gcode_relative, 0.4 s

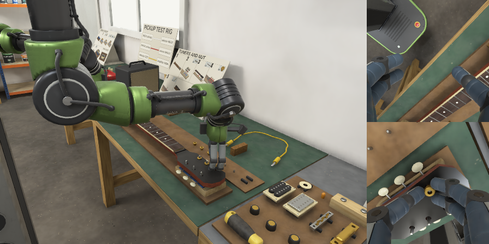R 438 -211 74, -1 -4 -100, -45 -89 4, 7, tips 0 -13 145, 12 12 146, -12 11 146. L 223 187 150, 1 0 -100, 79 62 0, 65, tips 0 42 145, 12 -41 147, -12 -41 147. Base. Camera 13 -708 505, 49 77 -42, 85 -53 2

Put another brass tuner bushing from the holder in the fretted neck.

T1 G91 G1 X0.5 Y0.2 Z-0.4 A0.0 B0.0 C0.0 S15.6
T1 M100 (thumb) 0.0 -5.4 0.8
T1 M100 (index) 0.0 5.2 0.8
T1 M100 (middle) 0.0 2.5 0.3
T2 G91 G1 X0.0 Y0.0 Z0.0 A0.0 B0.0 C0.0 S66.3
